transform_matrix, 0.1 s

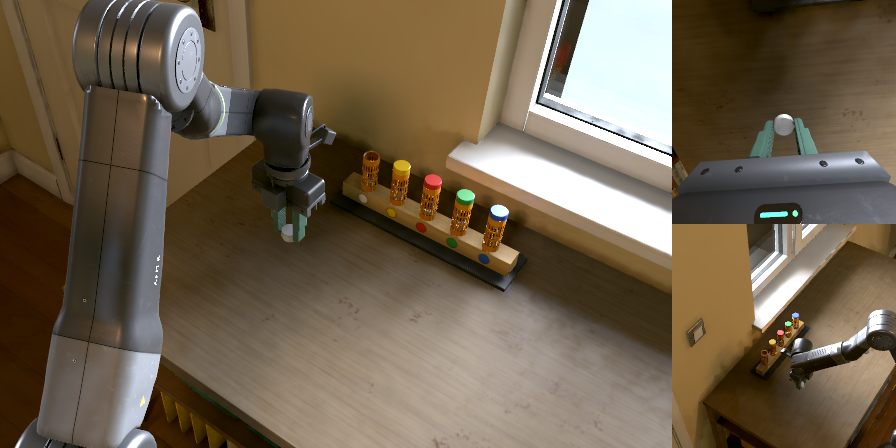R 578 150 78, 0 -1 -100, 1 -100 1, 29. Base. Camera -86 -402 940, 59 40 -70, 59 -81 3
matrix: 1.000 0.008 0.001 0.578 0.008 -1.000 -0.005 0.150 0.001 0.005 -1.000 0.078; gripper: 0.029
base: 0.000 0.000 0.000

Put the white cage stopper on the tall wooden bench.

matrix: 1.000 0.008 -0.001 0.555 0.008 -1.000 -0.004 0.153 -0.001 0.004 -1.000 0.058; gripper: 0.024
